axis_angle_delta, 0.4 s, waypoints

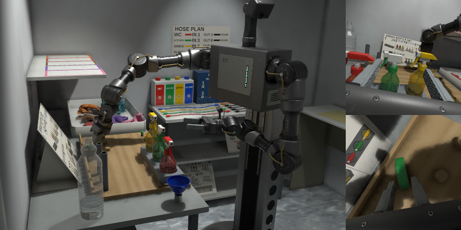R 656 -427 64, 21 -40 -89, -89 -47 0, 32. L 371 -37 222, 88 -47 9, -47 -88 0, 86. Base. Camera 1287 1106 695, -56 -77 -29, -81 58 2

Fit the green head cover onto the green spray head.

right position: 0.5 -0.9 -2.1; rotation: -0.67 0.03 0.75 0.2
left position: 0.0 0.0 0.0
base: 0.0 0.0 0.0
